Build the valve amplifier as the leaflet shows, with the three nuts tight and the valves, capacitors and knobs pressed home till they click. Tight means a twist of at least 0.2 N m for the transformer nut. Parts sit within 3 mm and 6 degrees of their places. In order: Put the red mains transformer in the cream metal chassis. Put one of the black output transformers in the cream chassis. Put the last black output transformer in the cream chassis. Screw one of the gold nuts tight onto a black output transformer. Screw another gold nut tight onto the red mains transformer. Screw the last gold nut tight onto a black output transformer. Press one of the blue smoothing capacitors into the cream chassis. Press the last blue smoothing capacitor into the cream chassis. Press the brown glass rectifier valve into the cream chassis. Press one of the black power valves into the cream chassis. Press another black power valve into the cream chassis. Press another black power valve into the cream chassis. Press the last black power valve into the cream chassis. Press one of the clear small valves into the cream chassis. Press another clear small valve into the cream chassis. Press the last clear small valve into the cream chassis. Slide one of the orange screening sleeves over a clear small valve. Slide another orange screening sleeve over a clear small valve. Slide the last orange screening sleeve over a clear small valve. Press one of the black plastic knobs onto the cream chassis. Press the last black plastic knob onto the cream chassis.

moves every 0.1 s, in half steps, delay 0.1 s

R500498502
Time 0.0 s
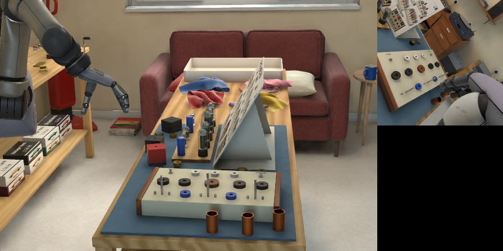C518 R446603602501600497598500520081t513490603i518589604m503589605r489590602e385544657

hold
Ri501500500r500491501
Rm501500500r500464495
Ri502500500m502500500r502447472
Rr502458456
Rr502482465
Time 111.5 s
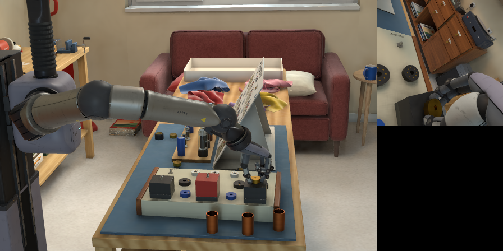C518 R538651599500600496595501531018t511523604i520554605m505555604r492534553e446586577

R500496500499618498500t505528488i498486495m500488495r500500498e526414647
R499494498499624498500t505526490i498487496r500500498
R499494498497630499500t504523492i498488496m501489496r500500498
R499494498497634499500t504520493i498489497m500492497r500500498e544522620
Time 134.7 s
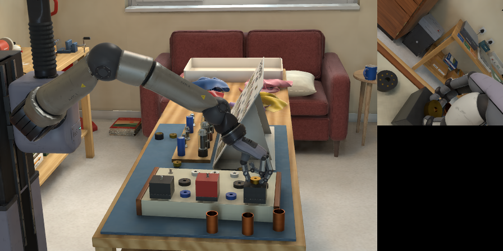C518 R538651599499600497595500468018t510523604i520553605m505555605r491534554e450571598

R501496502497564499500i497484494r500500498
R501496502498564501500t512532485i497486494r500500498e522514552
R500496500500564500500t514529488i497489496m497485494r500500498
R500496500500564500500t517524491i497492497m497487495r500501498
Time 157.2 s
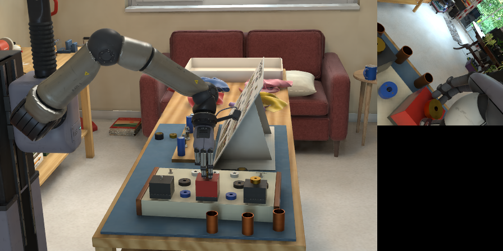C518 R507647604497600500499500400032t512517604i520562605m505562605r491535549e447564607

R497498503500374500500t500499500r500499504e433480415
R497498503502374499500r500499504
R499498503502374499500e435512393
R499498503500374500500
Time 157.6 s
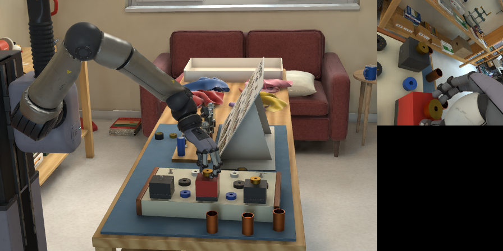C518 R508647603498600497569500427034t512516604i520563605m505563605r491534554e436559594

R499498503499384498500
R501498502499394498500e458546413
R501498502500402500500
R501500502500408500500
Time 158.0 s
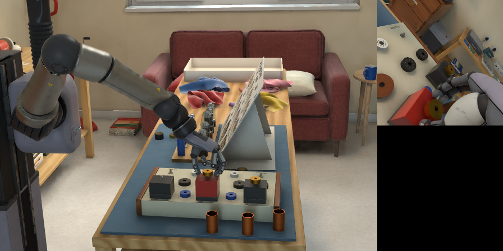C518 R508647604500600497600500490034t512516604i520563605m505563605r491534555e426564578

R501500502500410500500
R500500500499408498500
R500498500499400498500
R497498499500390500500
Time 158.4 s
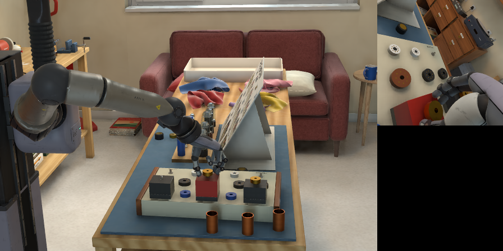C518 R509647605501600497590500543034t512516604i520563605m505563605r491534555e424579564

R498498501500382500500
R499498503502374499500
R501498504502372499500
R501498504502370499500
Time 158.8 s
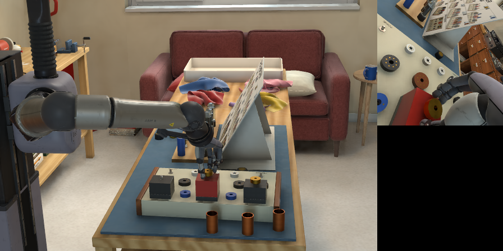C518 R509647604502600498544501590034t512516604i520563605m505563605r491534555e430591562

R501498504502370499500
R499498504502380499500
R497498505500418500500
hold
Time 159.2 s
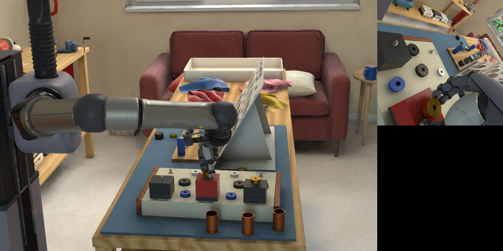C518 R509647605503600502469499595034t512516604i520563605m505563605r491534555e446595573

R496498501
hold
hold
hold
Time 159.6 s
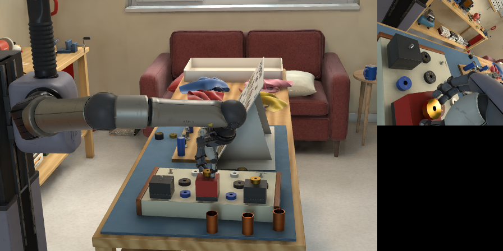C518 R508647605502600502453499588034t512516604i520563605m505563605r491534555e449596576

Rt500501500
R498498501t500505500i500496500m500492500
Rm500491500
R497496499500502500500t500505500i500495500m500496500
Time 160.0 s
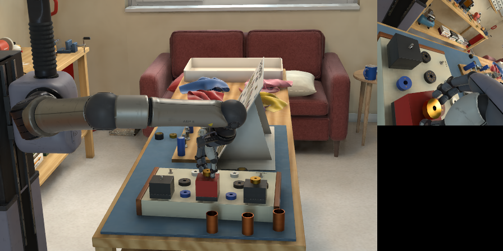C518 R508647606502600502453500588031t512517604i520562605m505561605r491534555e449596576

R498496501500510500500t500504500i500496500m500497500
R498498501499544498500t500504500i500496500m500501500e467498465
R499498503499584498500t501505499i499498500m500497499
R498498501499614498500t502518494i498492497m500491496r500500498
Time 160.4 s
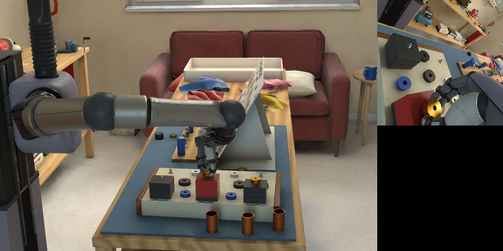C518 R508647605503600501460500592022t512522605i520557605m505556605r491534555e447596574

R496498501502626499500t504529487i498485495m499485494
R497498503502628499500t505531486i498483494m499485494r500500497e409480444
R497496505502628499500t505531485i498482493m500484493
R497496505502624499500t506530486i497482494r500500498
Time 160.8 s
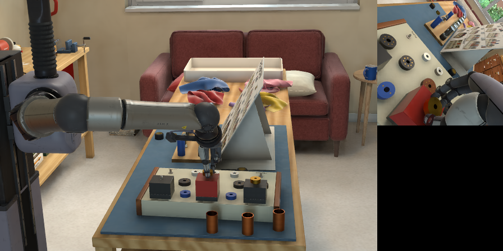C518 R509647604503600498529501596017t511526603i520556605m504554604r491534553e433592563

R498496507501618497500t506527488i497484495m500487495r500500498
R496496508501610497500t506524490i498488496m498489495r500500498
R498496507501602497500t506520493i498490497m498491497r500500498
R500496506502598499500t506515495i499493498m499494498r500501498
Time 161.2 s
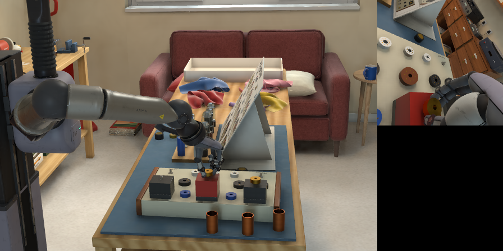C518 R509647604502600497585500553017t510524604i520555605m505553604r491534551e424582563

R499496504499596498500t506513497i499494499m500495499r500501498
R499496504499596498500t506512497i499495499m501496499r500501498
R499496503499600498500t506511498
R499496503499610498500t506510497i499495498m500496498r500501499
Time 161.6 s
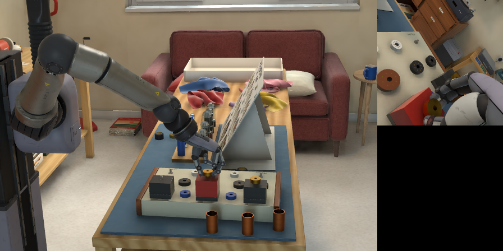C518 R508647603500600497600500498018t510524604i520555605m505554605r491535548e426560583

R501496502499620498500
R501496504497626499500t505511497r500501499
R501496504498628501500t505515496i499492498m500495498r500501500
R503496503498630501500t505523492i498489497m500491497
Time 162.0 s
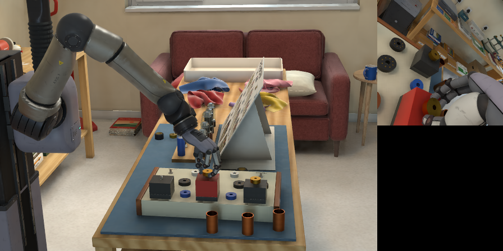C518 R507647603499600498577500436019t512523604i520555605m505553605r491536547e433554603

R503496503498630501500t505525491i498488496m500491496
R503496503498630501500e565548554
R503496503498628501500t505522492i499489497m500493497
R503496501500628500500t506520493i499491497e562566521
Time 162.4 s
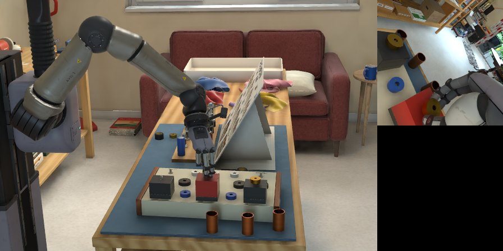C518 R507647603497600500510500401017t512523604i519554605m505552605r491536547e444559615

R503496501500628500500t506518495i499492498m500494498
R503496501500628500500t506516495i499493498m500495498
R503496501498612501500t505514496i499494498m500496498e547568489
R502496499498574501500t505512497m500497499
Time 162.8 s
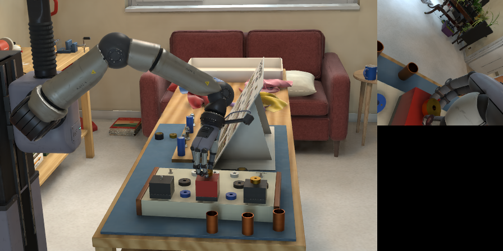C518 R506647604498600502438500421018t512523604i520555605m505553605r491536547e454571618

Rt505511497
Rt505514496i499492498m500495498
Rt505516496m500494498
Rt505516495
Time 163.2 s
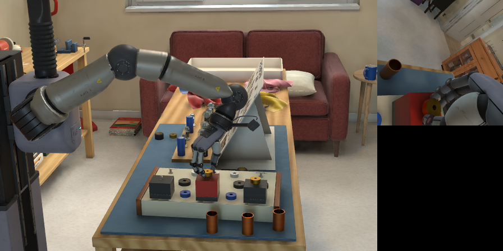C518 R507647605498600502416500445018t512524604i520555605m505554605r491536547e457576616

Rt503510498i499495499m500496499
R499496498500498500500t501501500i500499500m500499500
R499498498500482500500t500499500i500501500m500501500
R499498498500442500500t500498500i500503500m500503500
R500498500500404500500t501497500i500504500m500504500
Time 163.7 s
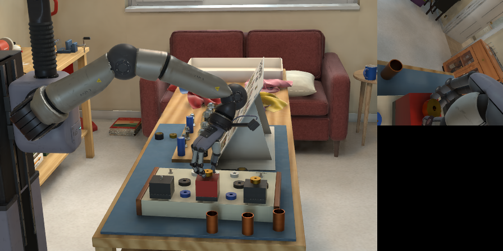C518 R507647604498600502419500441021t511521605i520556605m505555605r491536547e457576616

R499496503498380501500t501495500i500506500m500507500r500499501e450430508
R497496503498374501500t501495500i500504500m500507500r500499504
R497496503500372500500m501504500r500498505
R499498503500372500500r500498506e436440473
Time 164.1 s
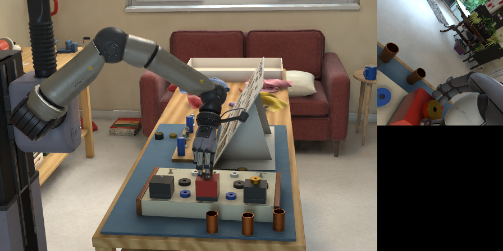C518 R507647603497600500476499403033t512517605i520562606m505562606r491535550e450566618

R499498503500372500500
R499500503500372500500r500500503e438458447
R499498503500372500500
R499500504500372500500e444480422
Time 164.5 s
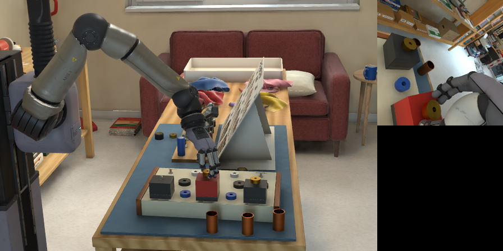C518 R508647603498600498551499414034t512516605i520562606m506563606r491534555e439556612

R499500504500372500500
R499500503500378500500t500501500
R498498501500390500500e459528385
R498498501500402500500e464554367
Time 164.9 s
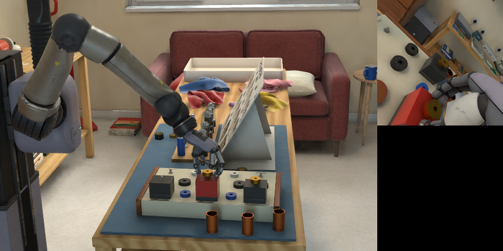C518 R508647603499600497596500472034t512516605i520562606m506563606r491534555e430554598

R500498500500410500500
R501498502500410500500
R500498500500408500500
R500498500500404500500
